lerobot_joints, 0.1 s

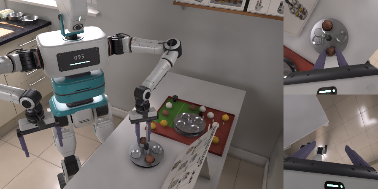R joints 112 55 -115 116 -81 79 -124, 409 -251 938, 0 0 -100, 1 -100 0, 128. L joints 100 45 -120 111 -98 62 58, 453 202 842, 14 -2 -99, -17 -99 0, 39. Torso joints 363. Base. Camera 1292 -236 1758, -74 37 -56, 44 90 2
{"right_j1.pos": 112.2, "right_j2.pos": 55.5, "right_j3.pos": -115.0, "right_j4.pos": 115.5, "right_j5.pos": -81.4, "right_j6.pos": 79.0, "right_j7.pos": -124.0, "right_grip.pos": 100, "left_j1.pos": 100.2, "left_j2.pos": 44.8, "left_j3.pos": -119.8, "left_j4.pos": 110.7, "left_j5.pos": -98.4, "left_j6.pos": 62.0, "left_j7.pos": 57.6, "left_grip.pos": 31, "t1.pos": 363.0, "forward.pos": 0.0, "left.pos": 0.0, "turn_left.pos": 0.0}

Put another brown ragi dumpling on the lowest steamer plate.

{"right_j1.pos": 112.2, "right_j2.pos": 55.5, "right_j3.pos": -115.0, "right_j4.pos": 115.5, "right_j5.pos": -81.4, "right_j6.pos": 79.0, "right_j7.pos": -124.0, "right_grip.pos": 100, "left_j1.pos": 99.5, "left_j2.pos": 44.2, "left_j3.pos": -119.8, "left_j4.pos": 109.9, "left_j5.pos": -98.8, "left_j6.pos": 61.5, "left_j7.pos": 57.7, "left_grip.pos": 30, "t1.pos": 363.0, "forward.pos": -0.2, "left.pos": 0.0, "turn_left.pos": 0.0}
